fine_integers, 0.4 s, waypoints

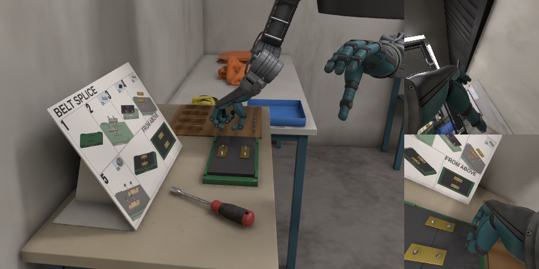R 438 -119 54, 6 7 -100, 58 -81 -2, 10, tips 17 29 106, 17 65 108, 6 43 74, -10 40 66. L 539 325 300, 79 22 -57, -55 -15 -82, 96, tips 15 12 123, 21 -106 124, 4 -106 125, -13 -107 122. Base. Camera 1045 698 479, -49 -78 -39, -84 54 -2
43780,-11926,5441,-29455,-9470,-1147,976,1701,2933,10622,1742,6484,10825,645,4335,7378,-985,4025,6592,53892,32468,29964,-18075,13815,-7163,9600,1505,1203,12307,2109,-10571,12422,398,-10625,12529,-1253,-10687,12156,0,0,0

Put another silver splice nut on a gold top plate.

31159,-21362,6103,-29641,-9508,-674,1005,1694,2908,10690,1735,6462,10823,644,4362,7367,-1040,4004,6561,53862,32450,29929,-18080,13807,-7152,9600,1501,1195,12310,2112,-10563,12425,396,-10616,12531,-1257,-10691,12154,-8,-13,0
